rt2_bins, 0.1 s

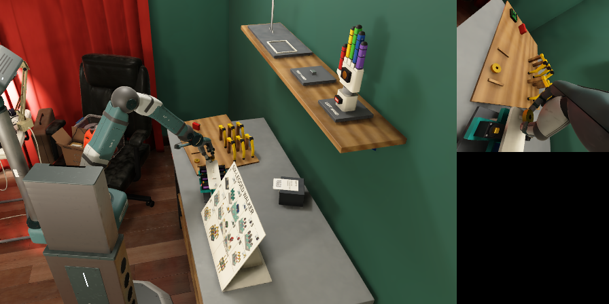R 472 -412 120, -11 -41 -91, 97 -26 0, 13, tips 15 27 124, 16 66 125, 7 45 62. Base. Camera -1068 -619 1258, 81 7 -58, 8 -100 0

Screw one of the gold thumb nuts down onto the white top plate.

0 128 128 126 128 128 128 255 128 128 128 128 128 128 128 128 128 128 128 128
